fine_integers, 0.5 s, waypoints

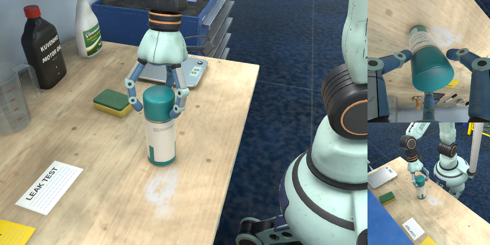R 339 104 149, 0 26 -97, -1 97 26, 67, tips 0 -40 145, 37 21 146, -37 21 146. Camera 136 594 534, 23 -74 -63, -95 -30 1
33855,10450,14921,-84,31149,4053,6718,0,-4013,14548,3658,2100,14638,-3672,2133,14640

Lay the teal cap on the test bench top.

33966,10778,16079,-117,31379,-158,7889,0,-4736,14651,4083,2354,14609,-4095,2391,14645
